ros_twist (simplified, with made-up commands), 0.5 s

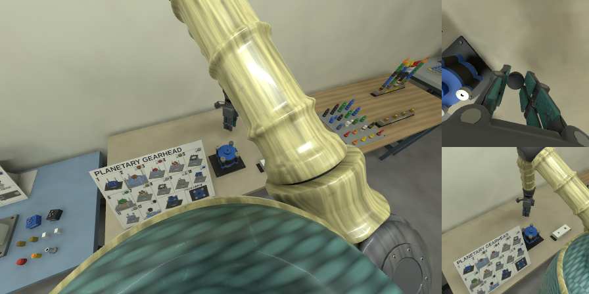R 696 -309 132, 0 0 -100, 61 -79 0, 29. Base. Head -21 53. Camera 119 -29 792, 55 -22 -80, -37 -93 0

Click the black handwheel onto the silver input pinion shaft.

twist: {linear: {x: -0.174, y: 0.088, z: 0.088}, angular: {x: 0.00, y: 0.00, z: 0.00}}
gripper: {position: 0.019}
cmd_vel: {linear: {x: 0.000, y: 0.000}, angular: {z: 0.000}}
head: {pan: 0.00, tilt: 0.00}
